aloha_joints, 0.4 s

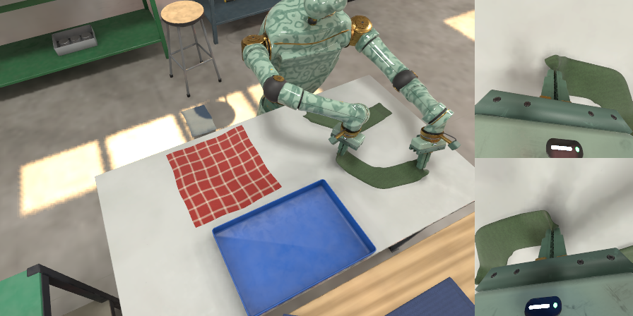R joints 117 6 -103 68 -108 97 -93, 614 -9 45, 3 2 -100, -83 -55 -4, 3. L joints 88 23 -44 60 81 -110 57, 754 254 46, 37 -2 -93, -1 -100 2, 4. Torso joints 162. Base. Camera 1179 -546 992, -56 11 -82, 24 97 -4
[1.528, 0.398, -0.762, 1.053, 1.418, -1.914, 0.987, 0.03, 2.044, 0.107, -1.791, 1.185, -1.877, 1.700, -1.625, 0.03, 0.162, 0.000, 0.000, 0.000]

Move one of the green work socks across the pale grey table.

[1.552, 0.446, -0.754, 1.185, 1.580, -2.122, 1.184, 0.01, 2.119, 0.145, -1.771, 1.282, -1.853, 1.751, -1.623, 0.00, 0.162, 0.000, 0.000, 0.000]
